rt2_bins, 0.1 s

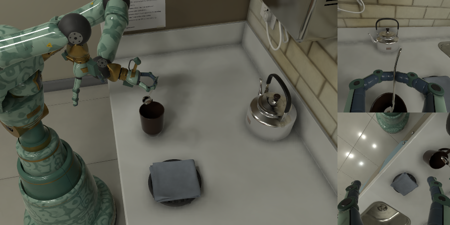R 413 -7 321, 0 0 -100, 0 100 0, 83, tips 0 -50 96, 0 49 97. L 475 198 221, 80 50 -34, 53 -85 0, 0, tips 0 6 83, 0 -3 84. Camera 899 -394 868, -37 57 -73, 84 54 0

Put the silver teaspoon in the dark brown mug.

0 128 128 128 128 128 128 0 128 128 128 128 128 128 128 128 128 128 128 128 255 128 128 128 128 128 128
